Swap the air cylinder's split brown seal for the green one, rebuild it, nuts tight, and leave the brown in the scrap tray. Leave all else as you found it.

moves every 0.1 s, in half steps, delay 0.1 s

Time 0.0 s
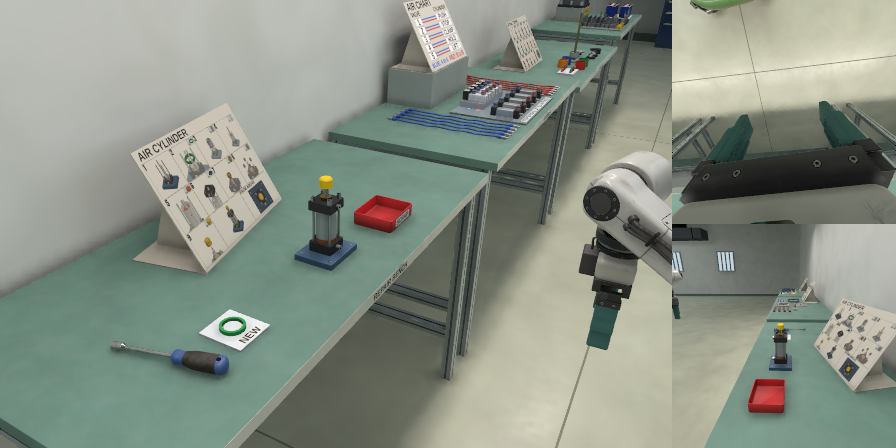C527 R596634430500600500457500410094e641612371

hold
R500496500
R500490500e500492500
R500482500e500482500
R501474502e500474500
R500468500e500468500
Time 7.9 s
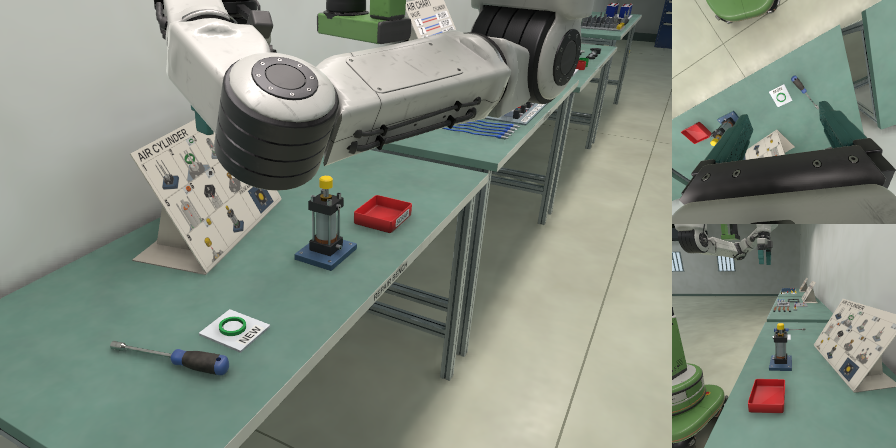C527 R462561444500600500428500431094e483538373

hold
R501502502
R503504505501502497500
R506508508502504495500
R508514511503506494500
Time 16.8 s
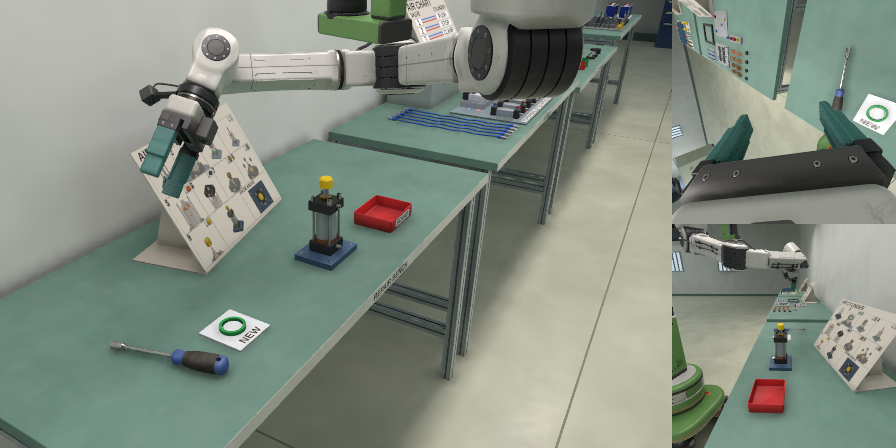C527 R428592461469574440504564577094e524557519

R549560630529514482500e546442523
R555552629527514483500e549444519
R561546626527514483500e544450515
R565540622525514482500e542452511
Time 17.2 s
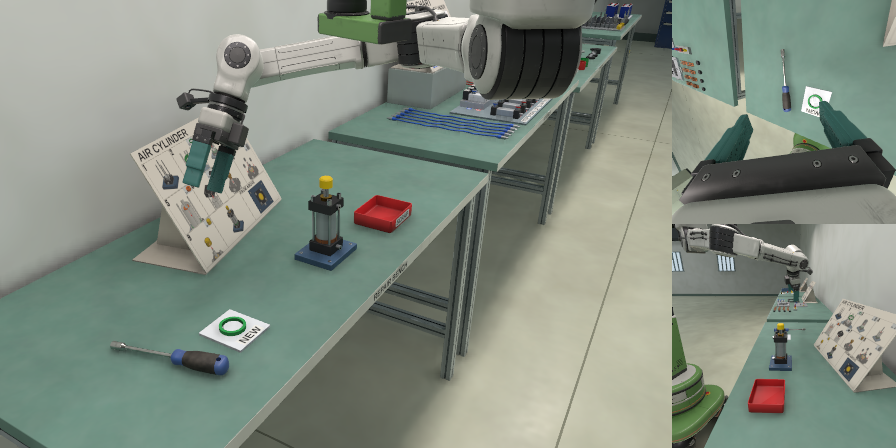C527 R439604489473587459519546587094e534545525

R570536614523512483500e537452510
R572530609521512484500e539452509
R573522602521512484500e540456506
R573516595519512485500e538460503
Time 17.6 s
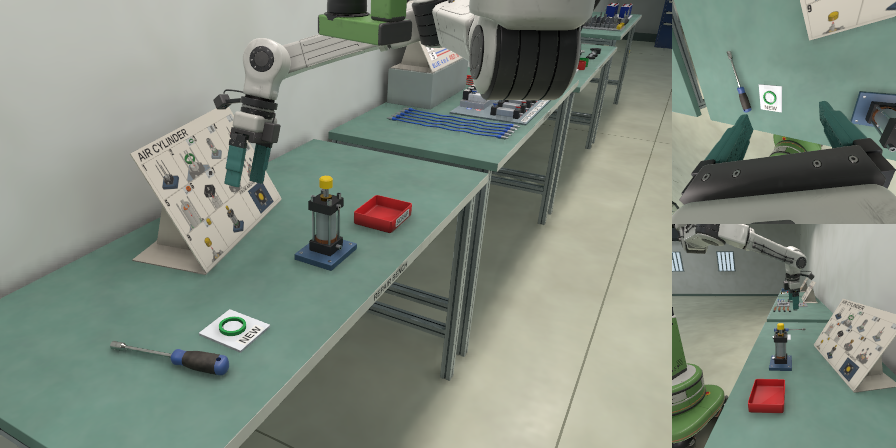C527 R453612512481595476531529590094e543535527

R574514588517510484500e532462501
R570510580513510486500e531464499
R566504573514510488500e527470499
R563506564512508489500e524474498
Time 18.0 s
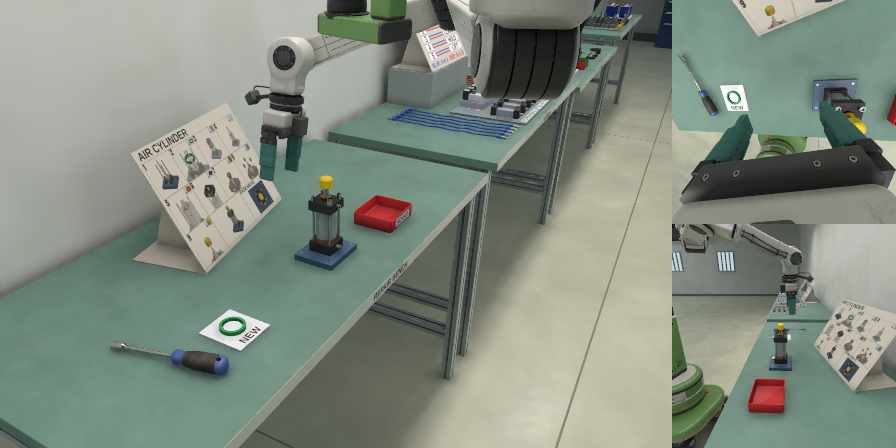C527 R468614531489599488541515590094e550527527

R558502558510508490500e521474498
R553500549509506491500e519476497
R547498541509506491500
R540498533507506492500
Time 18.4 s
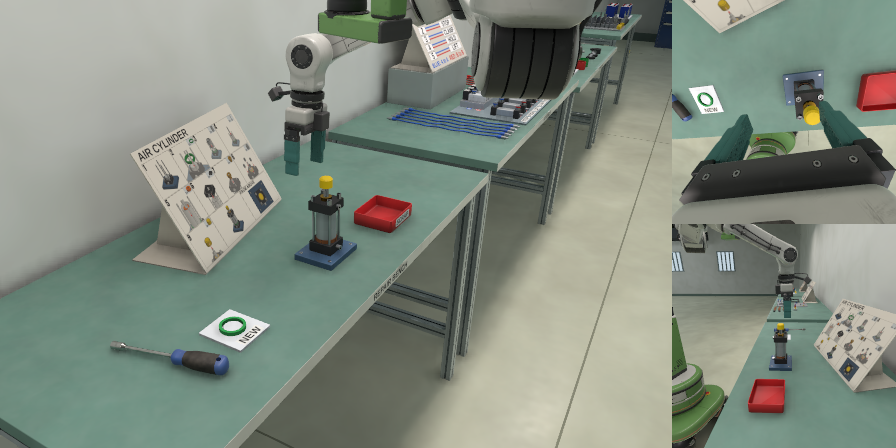C527 R480615542496600496546506589094e555522527

R533498528506504494500
R525500521503502496500
R516500514503502496500
R510498506
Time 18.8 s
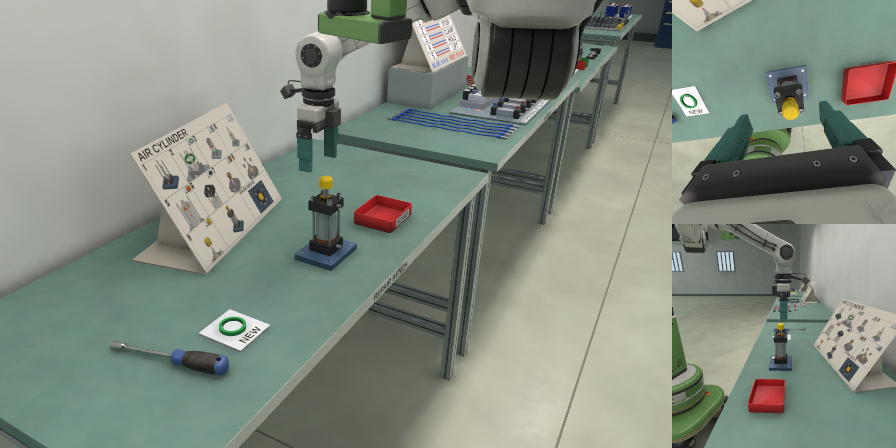C527 R486615547499600499548501588094e558520526

hold
hold
hold
hold
R500500500
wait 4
R502502499500500500460
R506514499500500500460
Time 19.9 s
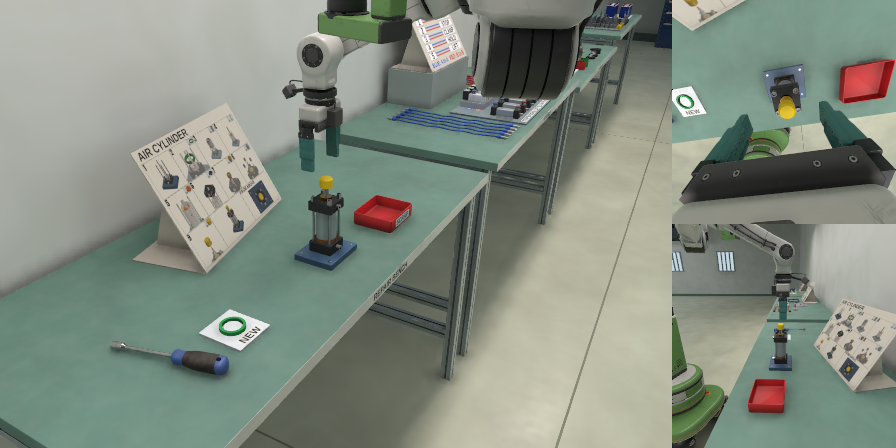C527 R487615548500600500549500587094e558520526

R512528496500502500460
R513544495
R512554496500502500460
R509548500500502500464
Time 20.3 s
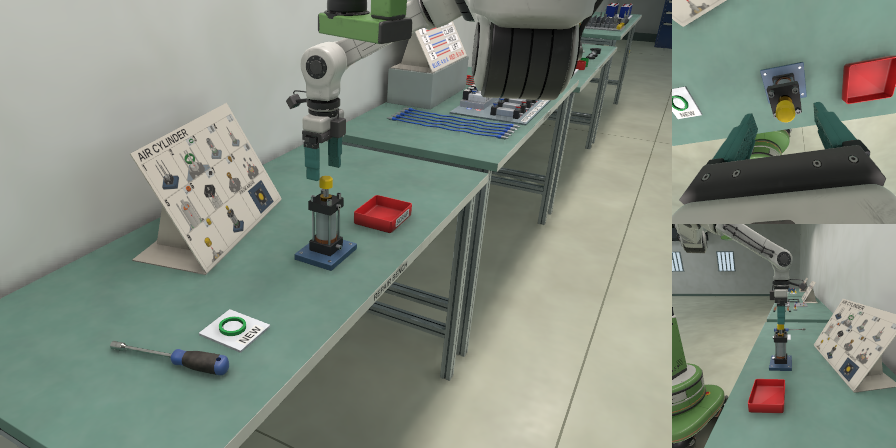C527 R489622547500600500550500587075e559523526

R502532499
R502514499
hold
R500500500
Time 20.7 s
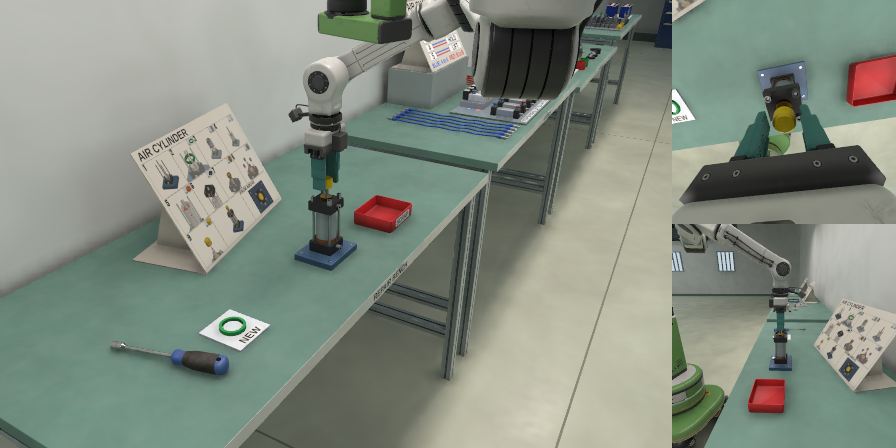C527 R490628547500600500550500586044e558528527

R500500500500500500460
R500500500500500500460
R500498500500500500465
hold
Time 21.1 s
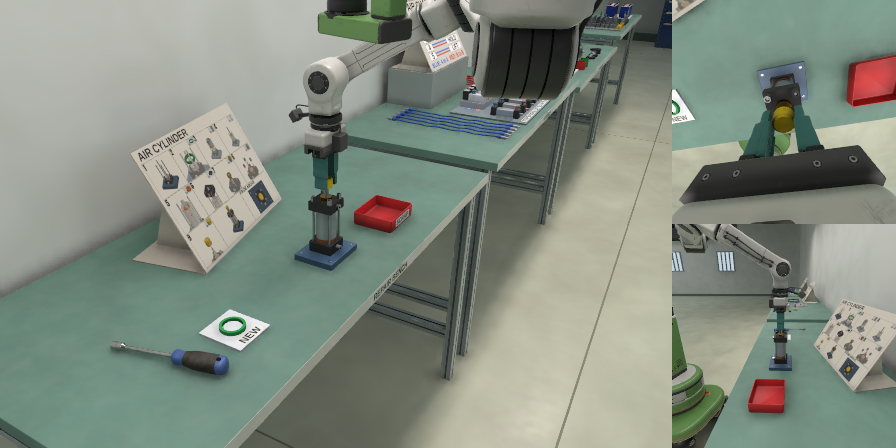C527 R490628547500600500550500586029e558528527

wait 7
R500496500
hold
hold
hold
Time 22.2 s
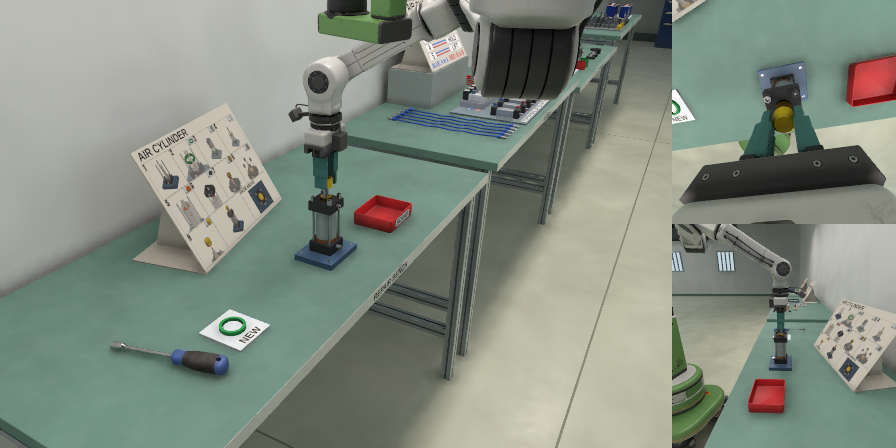C527 R489627547500600500550500586029e558528527

R502484499
R502468499
R500456500
R500452500
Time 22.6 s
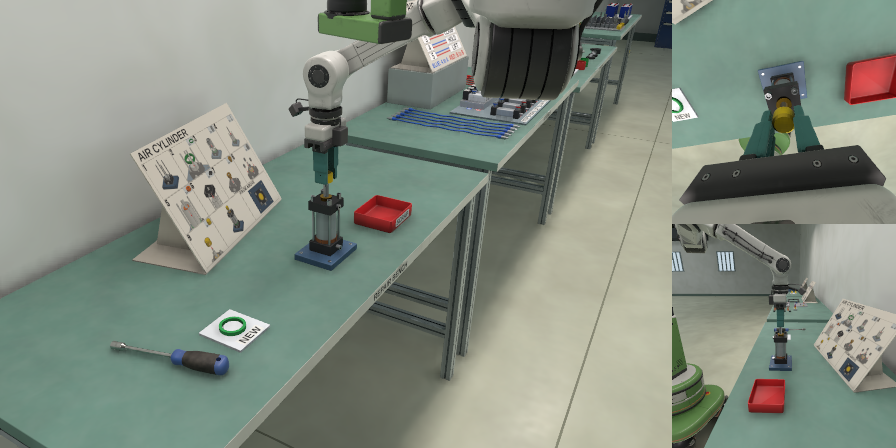C527 R490622547500600500550500586029e559524527

R499448498
R499446498
R499436498
R499438494e509456491
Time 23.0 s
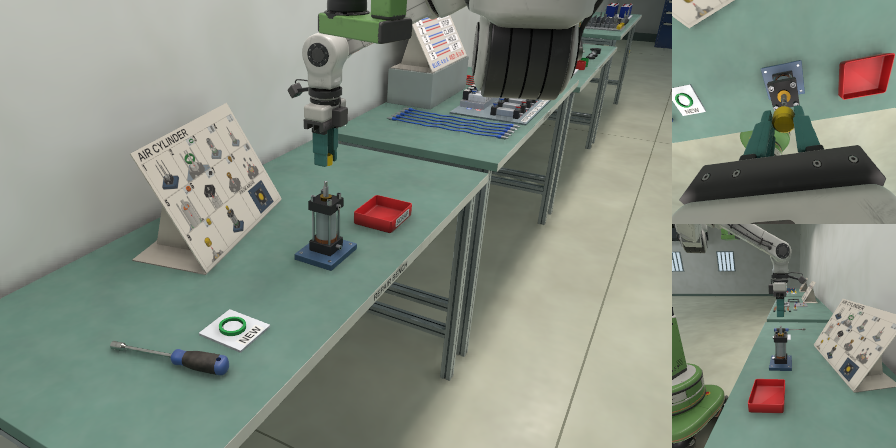C527 R489613547500600500550500586029e560519526

R493468483e499470494
R486508474
R480552463
R480580458
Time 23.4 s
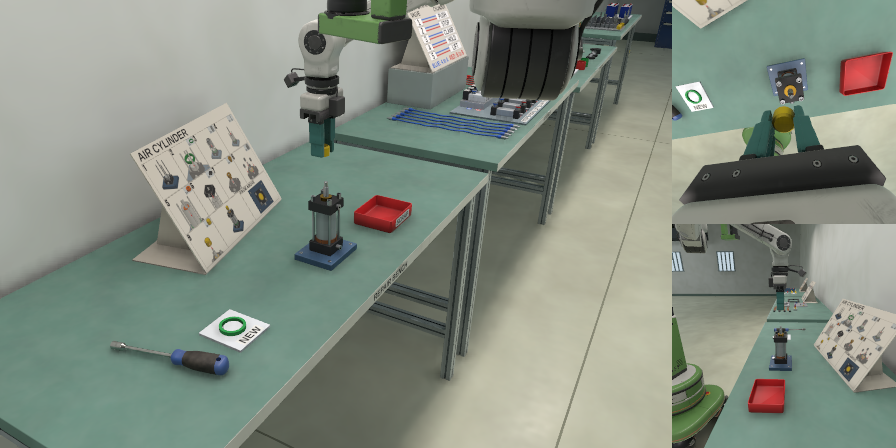C527 R487609543500600500550500586029e560514525

R479596457
R479598457
R479596457
R477596458
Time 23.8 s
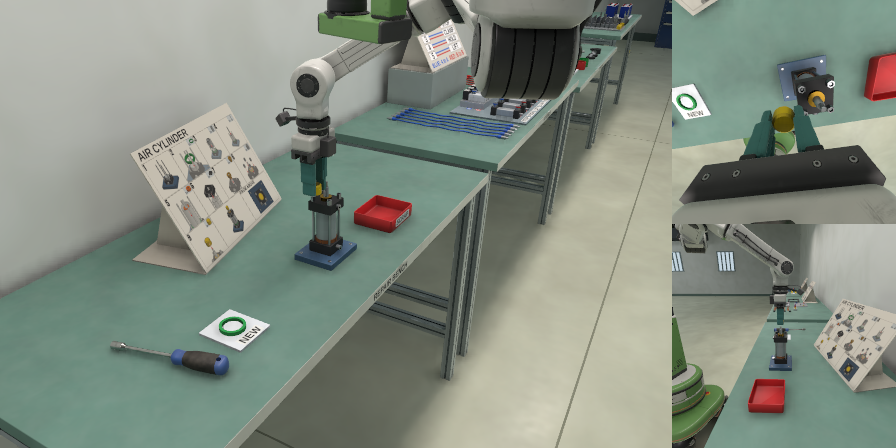C527 R483629534501600500550500586029e553524527

R477596458501500502500
R480596458e464574496
R480596458e471586493
R482596462e474584489
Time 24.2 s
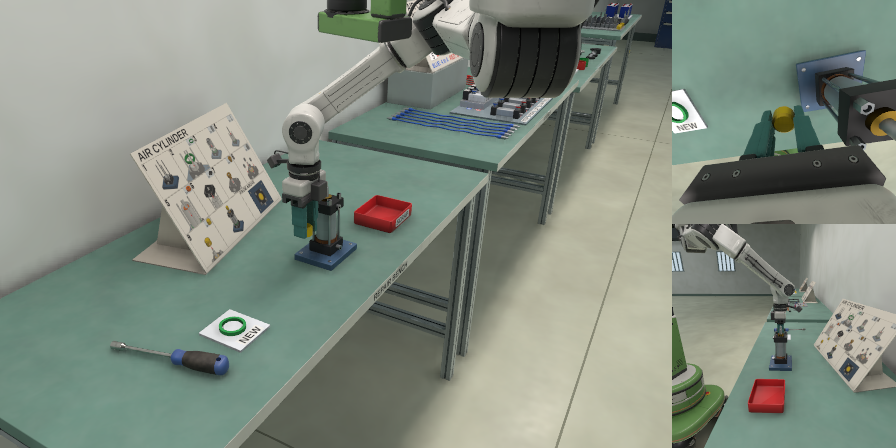C527 R479649526500600500550500586029e545538527

R486590474
R492578484e483568484
R496558493e497558486
R498536496e503542489
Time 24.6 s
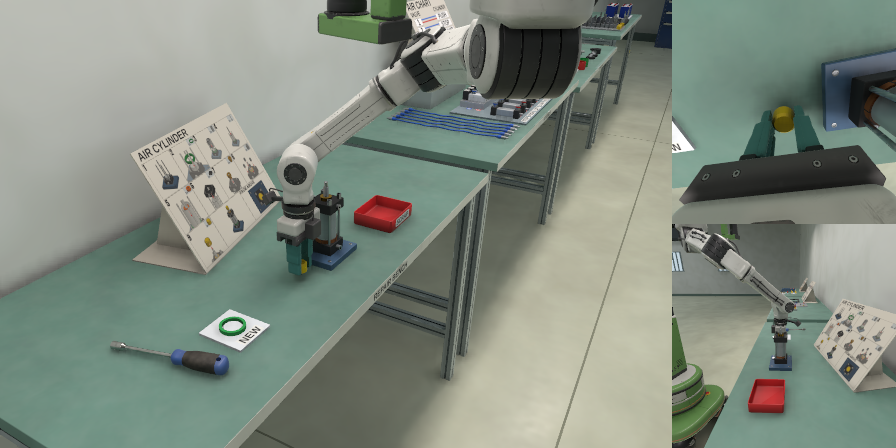C527 R476667520500600500550500586029e540554524

R500516500
hold
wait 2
R500498500500500500518
hold
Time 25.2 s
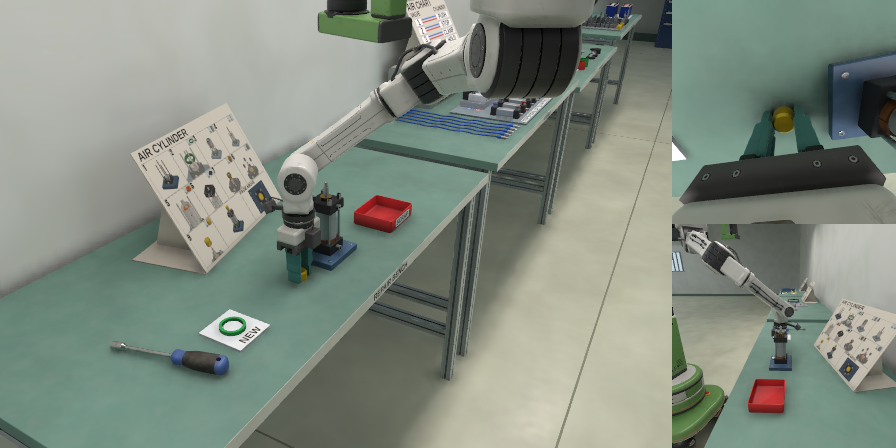C527 R476671520500600500550500586029e540560523

hold
hold
hold
hold
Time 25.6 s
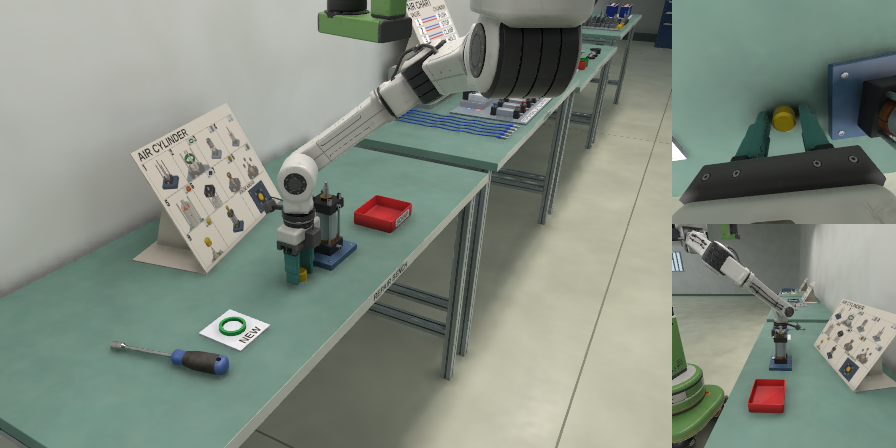C527 R476671520500600500550500586046e540559523

hold
hold
R502478499
R500452500
R501420502
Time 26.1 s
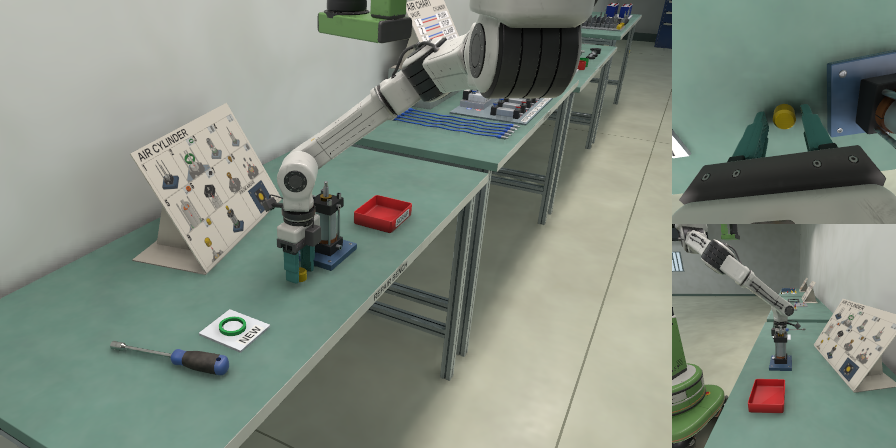C527 R476666520500600500550500586047e541556524

R503400505
R508390514
R512392523
R520398537
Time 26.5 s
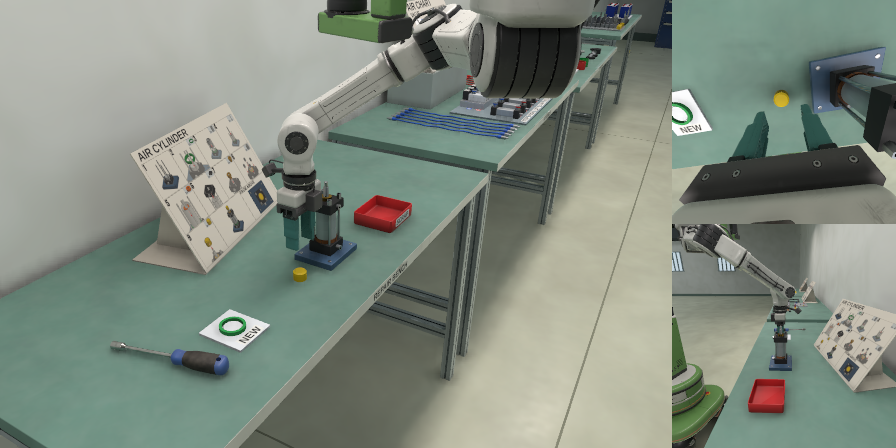C527 R477647522500600501550500586047e545545526

R526404549499500498483
R533414562
R537426573
R539440577
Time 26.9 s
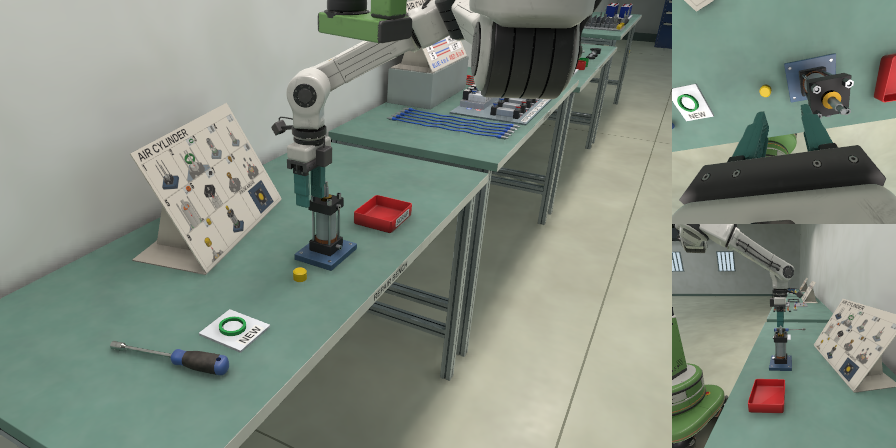C527 R483628533500600500550500587047e554531527

R536456572
R528478553
R516494530
R507502512
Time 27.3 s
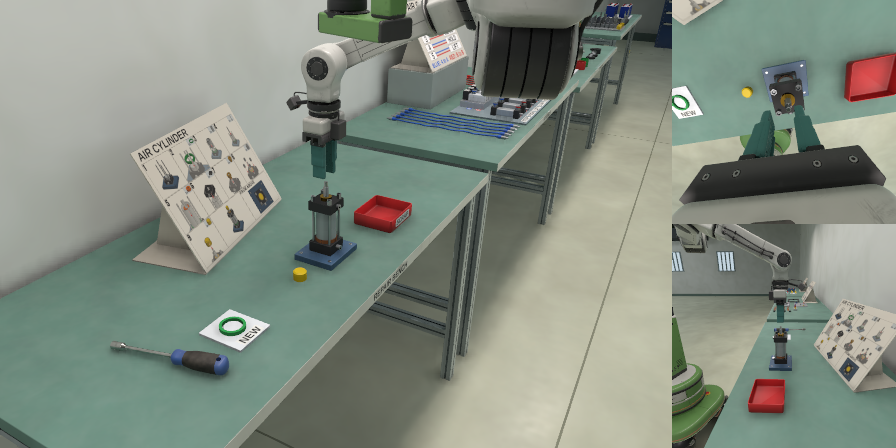C527 R489621546500600500550500586030e561527527

hold
hold
hold
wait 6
R500516500
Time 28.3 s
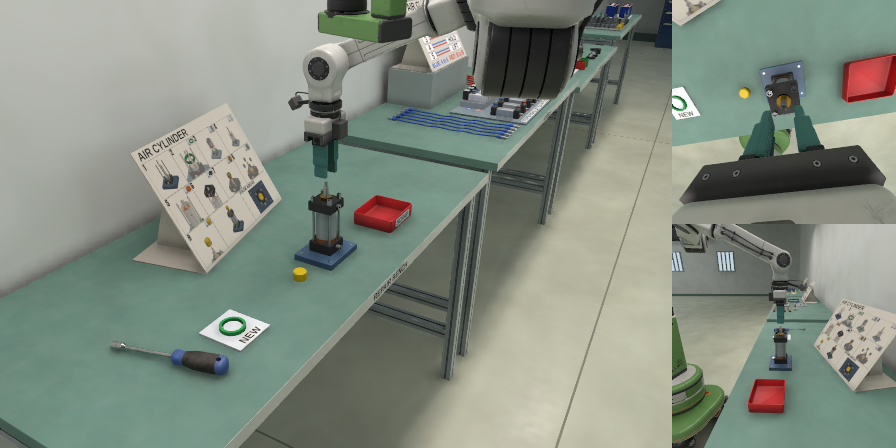C527 R490621547500600500550500586030e562528527

R500536500
R502554499
R502558499
R500550500
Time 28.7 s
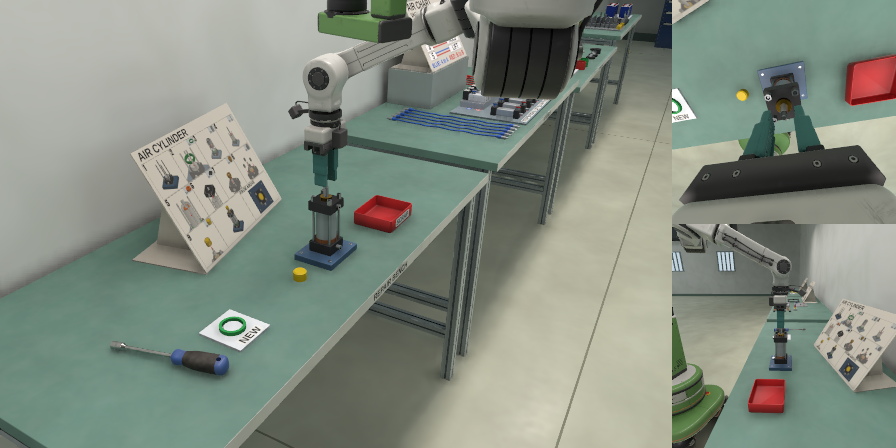C527 R490627547500600500550500587030e561532527

R500536500
hold
R500504500
hold
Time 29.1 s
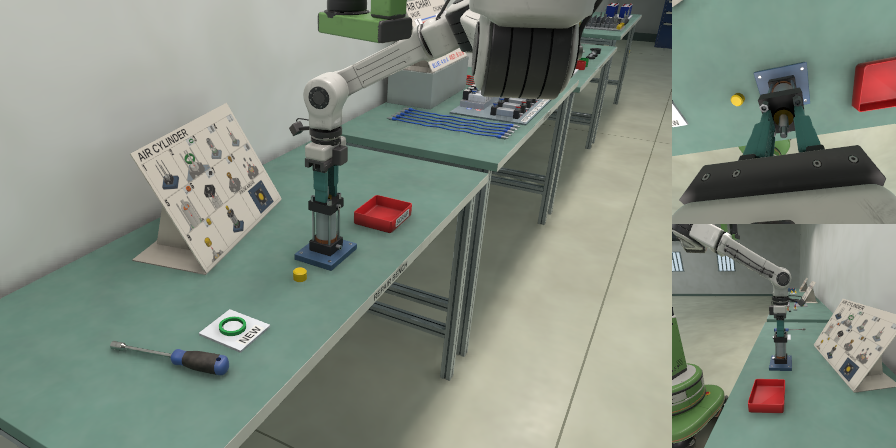C527 R490635547500600500550500586030e559537527

R500500500500500500470
hold
hold
hold
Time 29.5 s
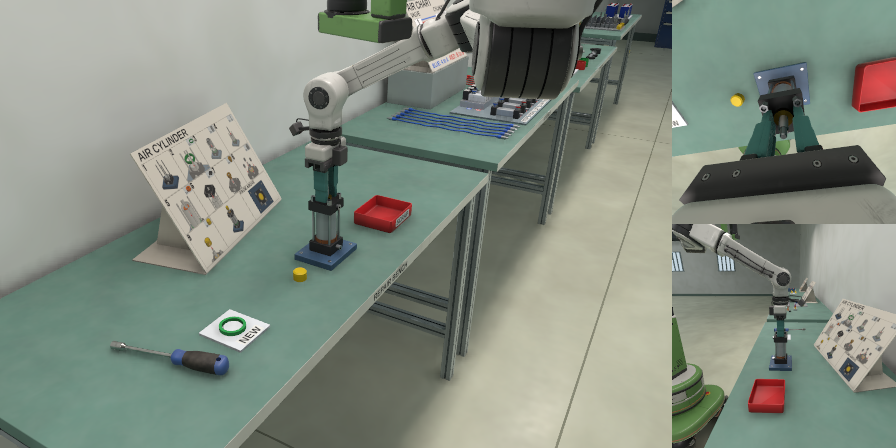C527 R490635547500600500550500586025e559537527

hold
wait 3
R500482500
R500464500
R500434500
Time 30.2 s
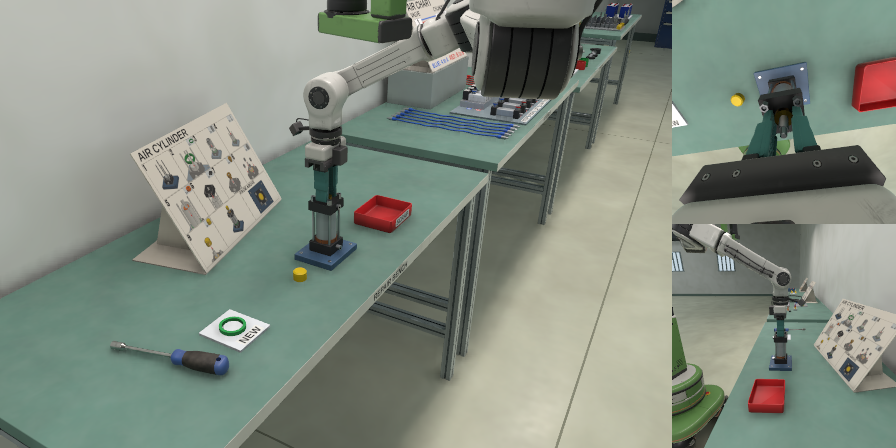C527 R490634547500600500550500586025e559536527

R502414499
R505410502
R513426502
R527470508
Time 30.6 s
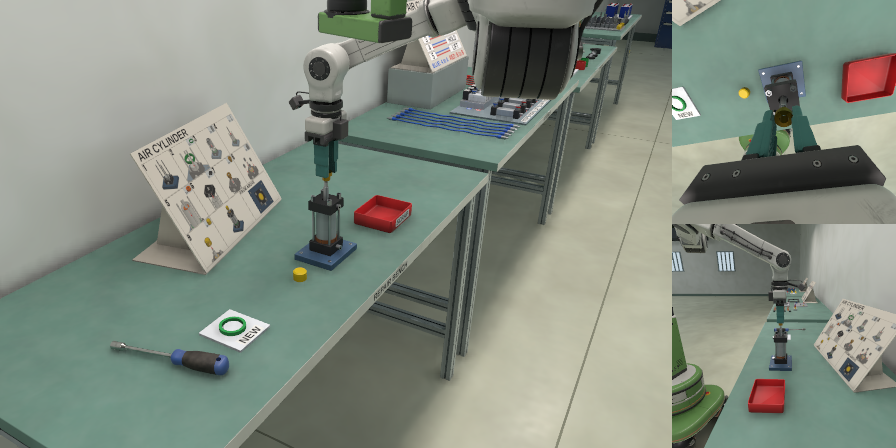C527 R490617548500600500550500586025e564524526

R544516515
R554558516
R560578518
R560586518
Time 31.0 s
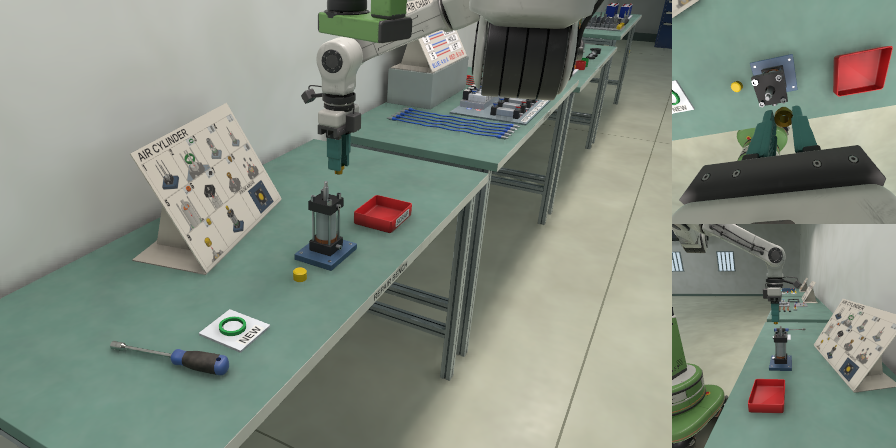C527 R498620550500600500550500586025e569526526

R560588520501500502500
R557590517
R551594516
R542598511
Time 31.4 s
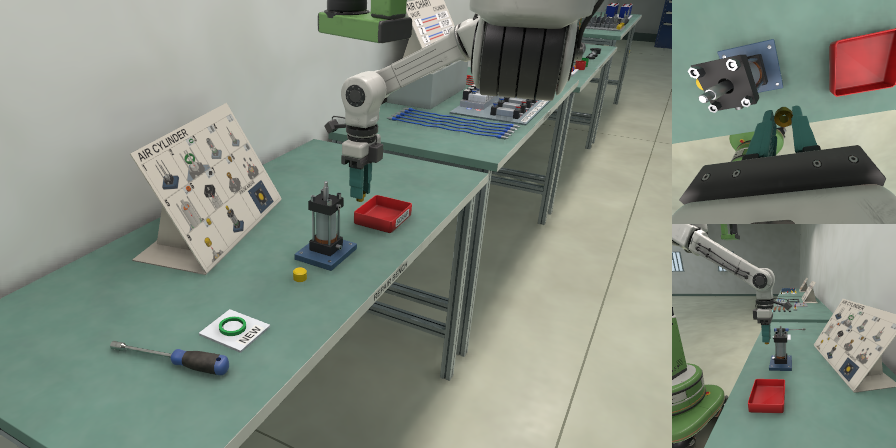C527 R510638554500600500550500587025e575538524

R532600510
R522594507
R511584503
R504560500
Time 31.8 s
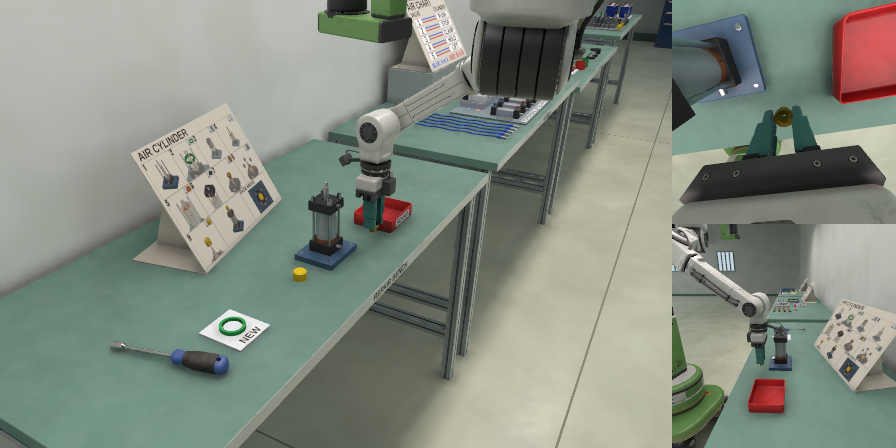C527 R517659556500600500550500587025e576552523

R502536499
R500514500
hold
hold
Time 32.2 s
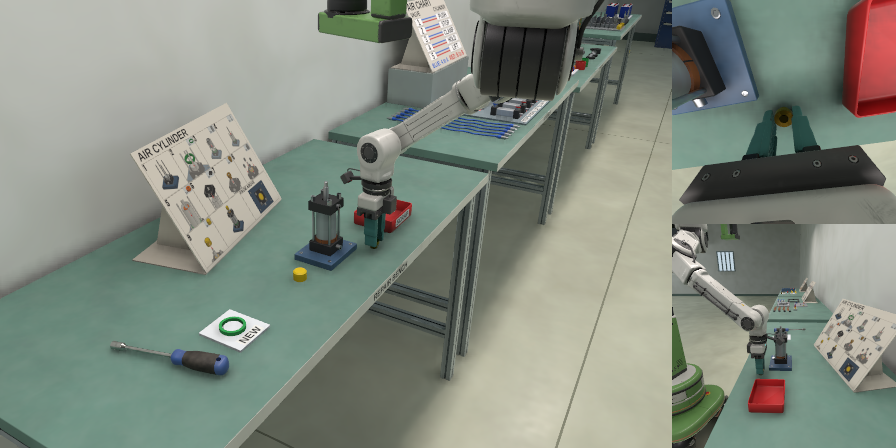C527 R518668556500600500550500587025e574559522

R500502500500500500510
R500502500500500500509
hold
hold
hold
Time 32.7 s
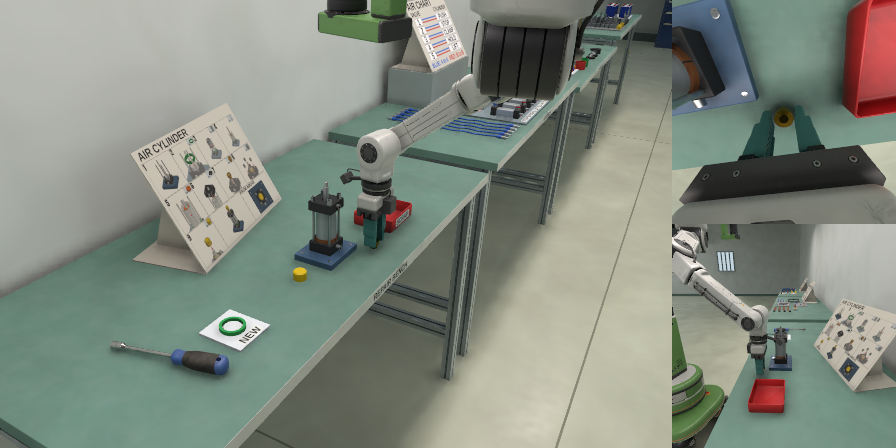C527 R518668556500600500550500587034e573559522

hold
R500498500
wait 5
R500478500
R499454498
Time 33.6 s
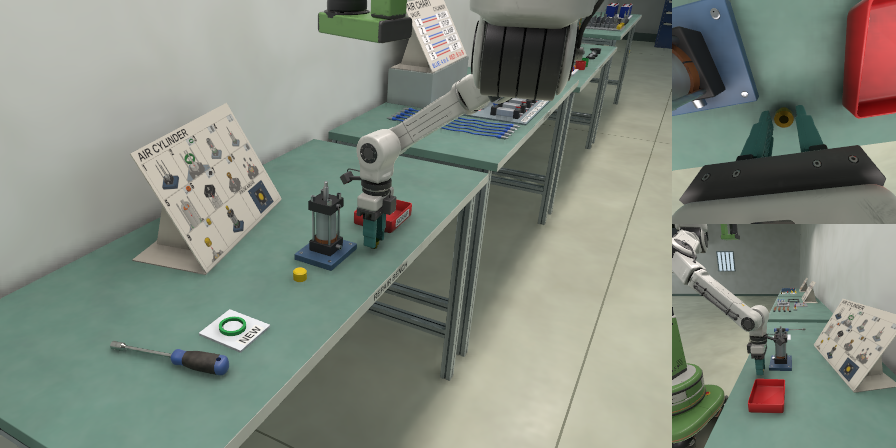C527 R518668556500600500550500587034e573559522

R492426489500498500500
R481416474500498500520
R464430449499496498500
R449460425497494499500
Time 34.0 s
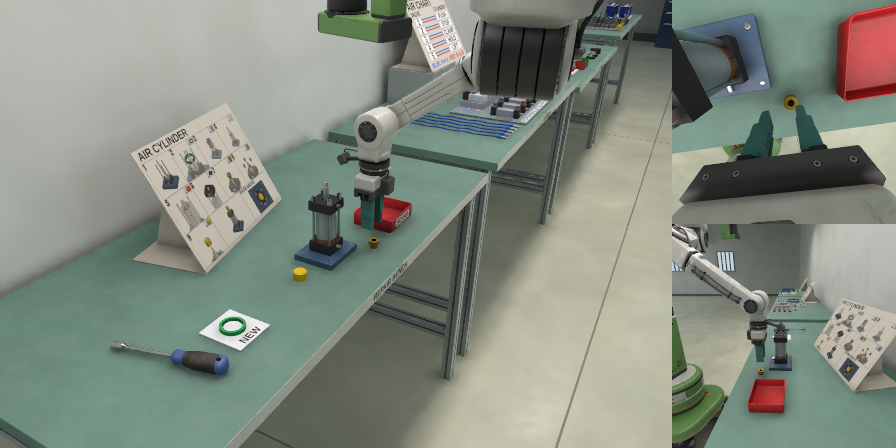C527 R515653553500600501549499587034e576548523

R438486413497494499500
R437498411499494498500
R435502408499494498500
R435502408500492500500e447504508
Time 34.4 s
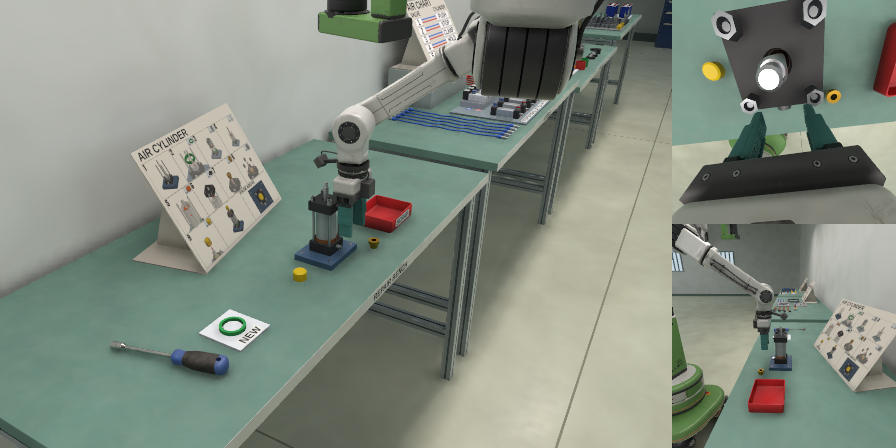C527 R503650535501600500545500589054e570543525

R436502410500492500500
R436502410497494499500
R435502408497494499500
R436502410499494498500
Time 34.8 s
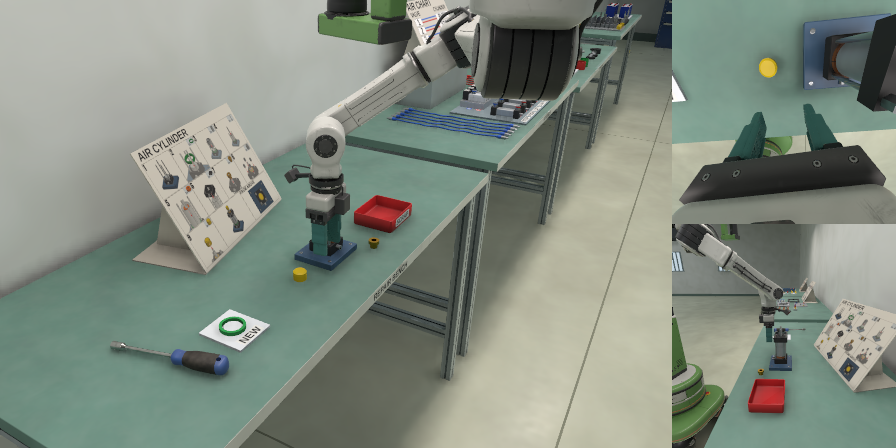C527 R489651516501600499541500591054e557544527

R435502408500494500500
R436502410500492500500
R438502409499492498500
R436502410499494498500
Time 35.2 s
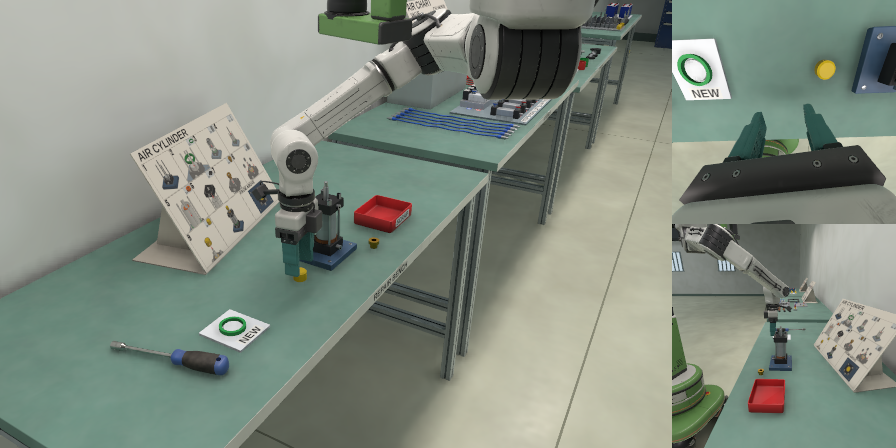C527 R474651494502600499535500594054e536547525

R435502408500494500500
R436502410500494500500
R436502410500494500500
R436502410499492498500
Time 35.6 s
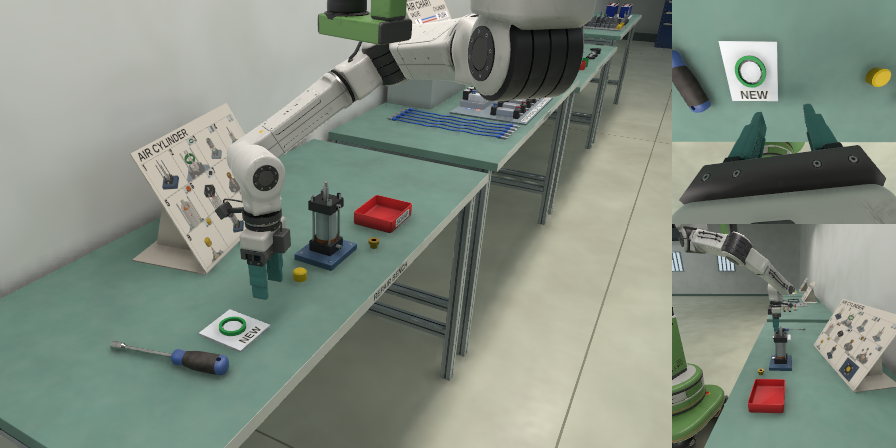C527 R461652475503600499531500595054e517552518

R436502410499492498500
R438502409500494500500
R441502411500494500500
R444502421500494500500
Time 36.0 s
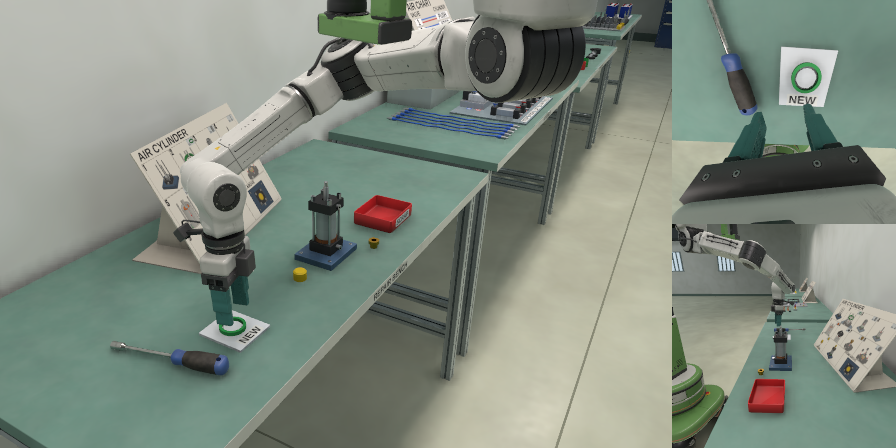C527 R449653459504600499527500596054e503555510

R457502441
R473500462498498501500
R487498484
hold
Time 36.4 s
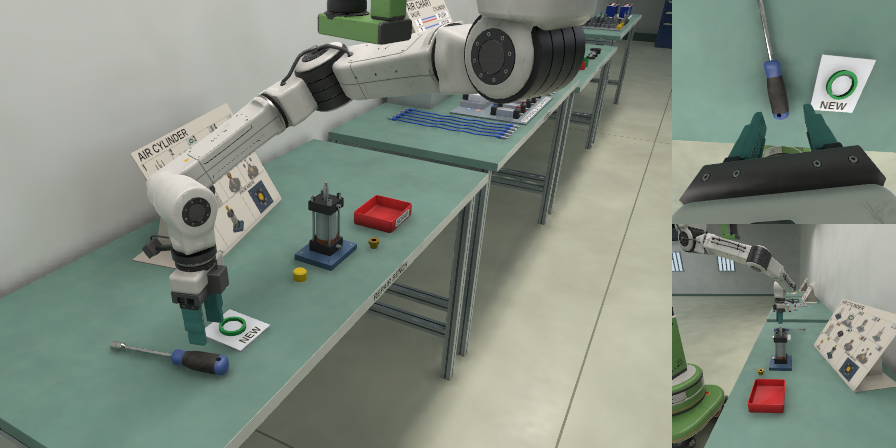C527 R442653448504600499525500597054e492557500

R500500500
hold
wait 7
R498512496500502500500
R496526493500504500500
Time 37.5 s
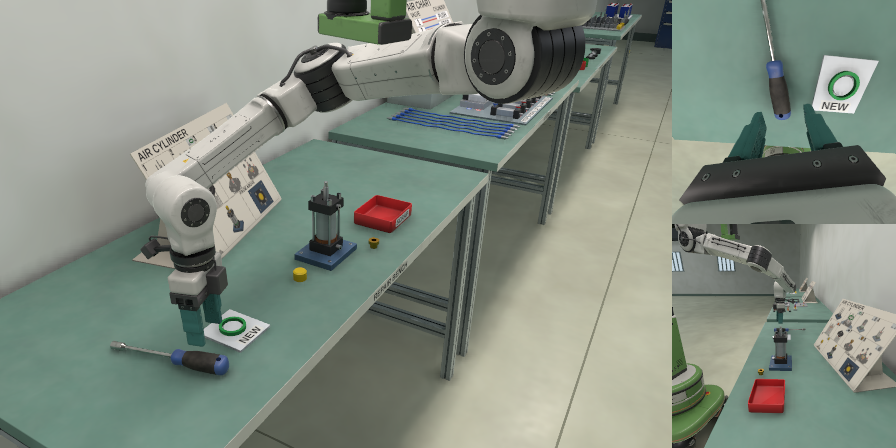C527 R441653447504600498525501597054e492557500

R495544491500506500500
R496552493500506500500
R500556496
R501552497
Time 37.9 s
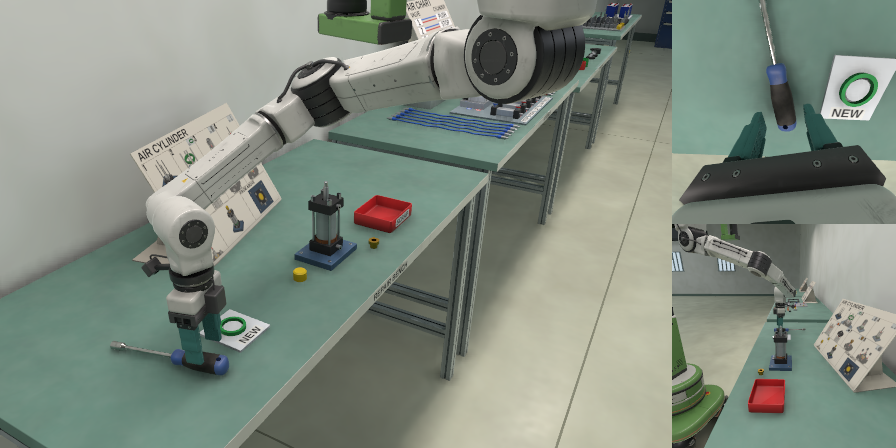C527 R441663446504600498528500596054e491563497

R502540499
R501526502
R500514500
R500504500
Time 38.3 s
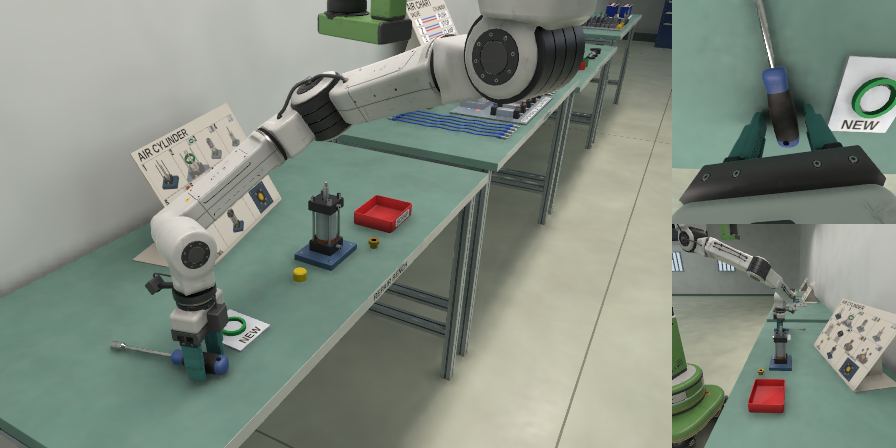C527 R441671446504600498528501596054e491569494

hold
R501498502501500502460
R500500500500500500460
R500500500500500500460
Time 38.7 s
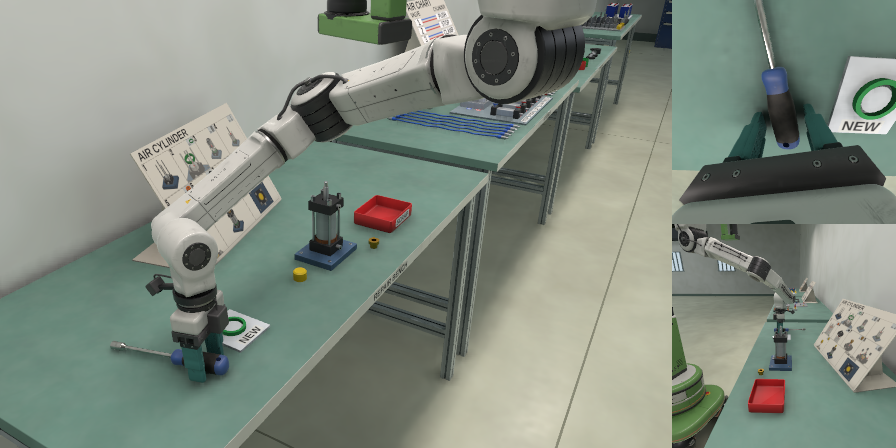C527 R441671446503600499528500596054e491568494

hold
R502498499500500500460
R500498500500500500460
hold
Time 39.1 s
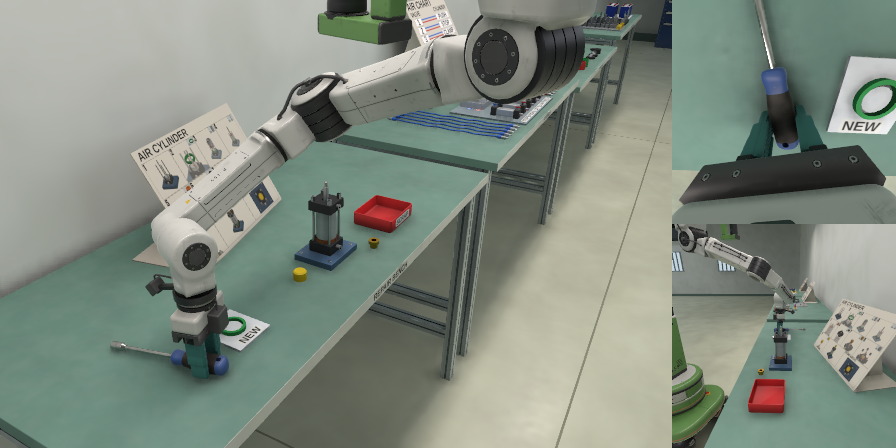C527 R441671446504600498528500596033e491569494

hold
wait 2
R502476499
R502452499498502501500
R501426502490508510500
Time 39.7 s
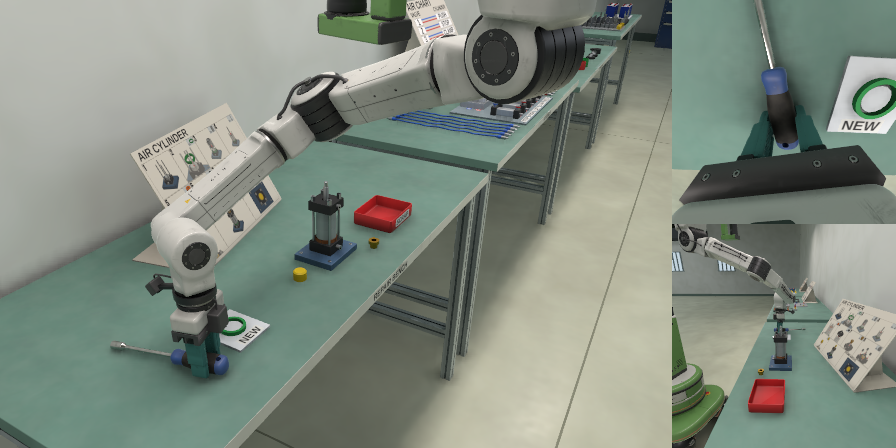C527 R441669446504600498528500596033e491568494

R502412504478516518500
R507406510470528525500
R514414518465538528500e615492579
R519424526465546528500e633510572
